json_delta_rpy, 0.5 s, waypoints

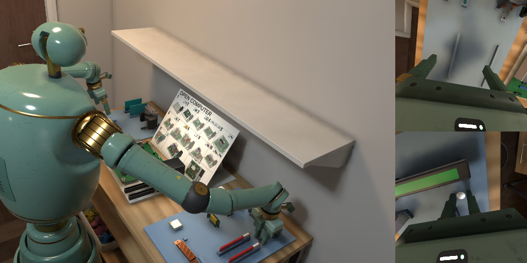R 443 -641 21, 0 0 -100, -27 -96 0, 25. L 468 319 123, 25 -4 -97, -17 -98 0, 110. Base. Camera -404 -942 964, 68 51 -53, 66 -75 11

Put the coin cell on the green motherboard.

{"right": {"position": {"x": 0.4, "y": 0.4, "z": -0.3}, "rotation": {"roll": 0.1, "pitch": 0.0, "yaw": 0.2}, "grip": 0.13}, "left": {"position": {"x": 0.2, "y": 0.2, "z": -0.3}}, "base": {"forward": 0.1, "left": -0.1, "turn_left": 0.0}}
